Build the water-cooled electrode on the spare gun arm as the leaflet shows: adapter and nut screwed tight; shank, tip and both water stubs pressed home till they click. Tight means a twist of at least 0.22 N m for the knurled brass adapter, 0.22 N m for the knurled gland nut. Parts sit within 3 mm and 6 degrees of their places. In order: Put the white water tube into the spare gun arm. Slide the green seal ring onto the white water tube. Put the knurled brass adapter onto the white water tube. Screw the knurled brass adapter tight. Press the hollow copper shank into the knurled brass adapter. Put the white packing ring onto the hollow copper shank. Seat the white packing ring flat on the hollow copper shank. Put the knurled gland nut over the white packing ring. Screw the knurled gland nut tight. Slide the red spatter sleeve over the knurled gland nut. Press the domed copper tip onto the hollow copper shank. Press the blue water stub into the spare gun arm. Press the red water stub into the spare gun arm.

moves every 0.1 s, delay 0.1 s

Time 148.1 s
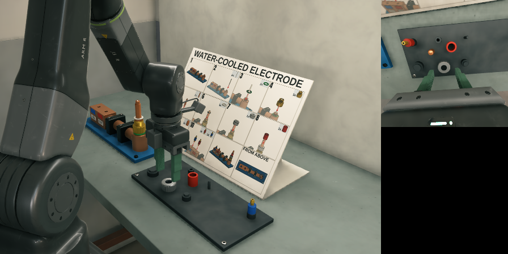C526 R485627453500600499563499422052e456488419

hold
hold
hold
R500500500
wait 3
R500508500
R501517500
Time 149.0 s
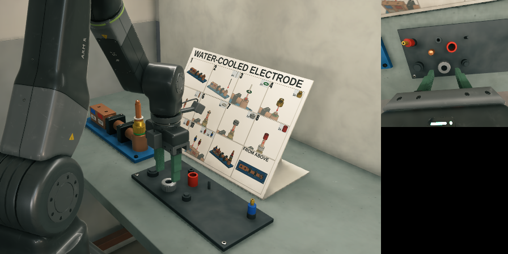C526 R485627453500600499563499422052e456488420

R501518500
R501514500
R500507499
R500502499
hold
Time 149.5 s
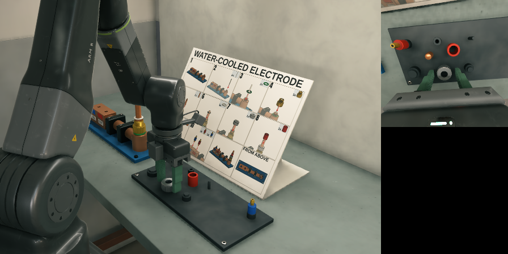C526 R486635454500600499563499422052e459492427

hold
R500499499500500500460
R500499499500500500460
R500499499501500500460
hold
R499500499500500500500
hold
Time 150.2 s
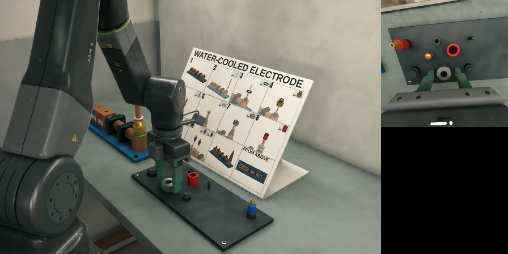C526 R486635453500600500563500422049e459492427

R500500500500500500462
hold
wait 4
R499486501
R498471504
R495461510
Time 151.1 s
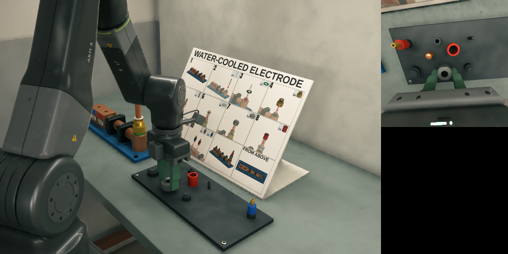C526 R486633454500600500563500422035e458491425

R492458519
R488462529
R484468536
R482472540
R481474540
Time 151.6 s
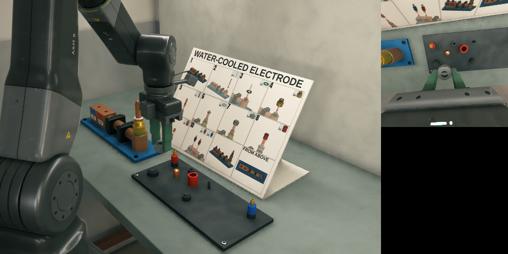C526 R480612467501600500563499422035e449484414

R482475540
R484474540
R484475541
R482476541
R482479538
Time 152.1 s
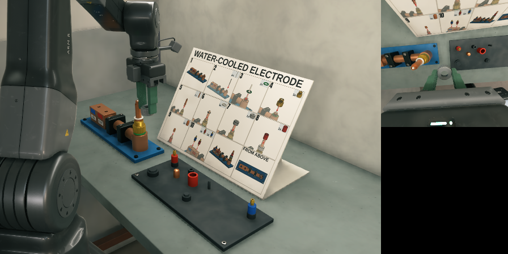C526 R470598489500600500563499422035e445486418

R485485532
R490500521
R494514509
R497518502
R500516499
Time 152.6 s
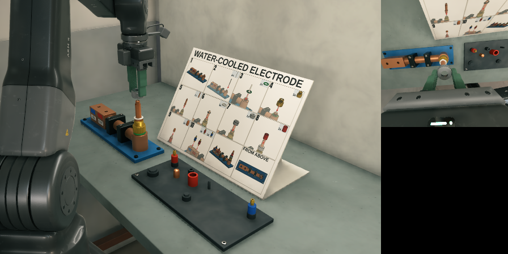C526 R463595504500600499563499422035e442490427

R501509498
hold
R500499498
hold
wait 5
R501505499
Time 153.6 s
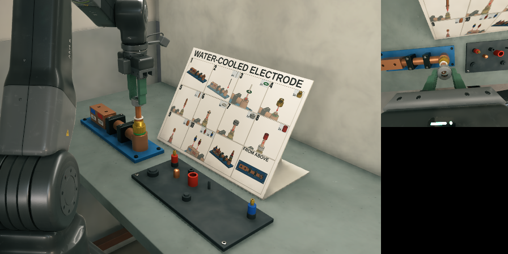C526 R463600504500600500563500422035e442491429

R501510499
R501507499
R500501499
hold
hold
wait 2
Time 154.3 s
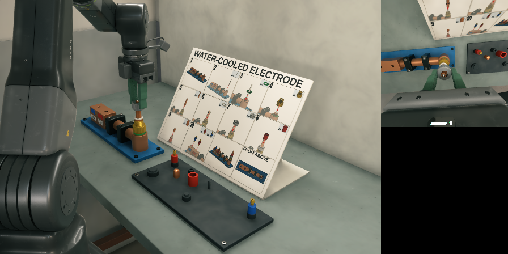C526 R463603504500600500563500422035e442492430

hold
R500499499
R499500499
R499502500
R499504500
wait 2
R500499499
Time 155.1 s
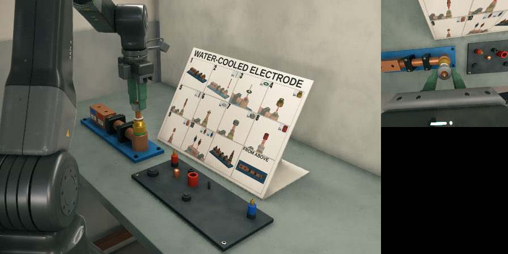C526 R462604505500600500563500422035e442492431

R500496499
hold
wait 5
R500499498
R500501498
R500503498
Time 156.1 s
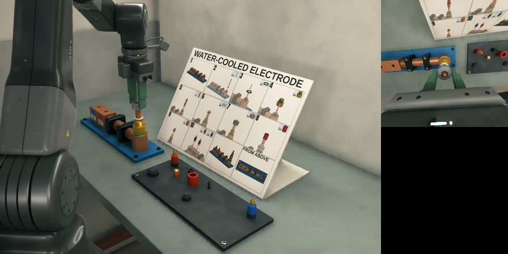C526 R462603505500600500563500422035e442492431

R500504498
hold
hold
hold
R500508498
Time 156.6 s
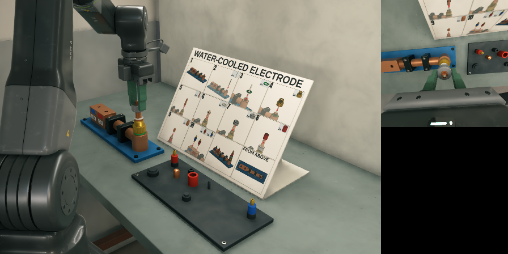C526 R462604505500600500563500422035e442493431

R499517498
R500519499
R501515500
R501508499
hold
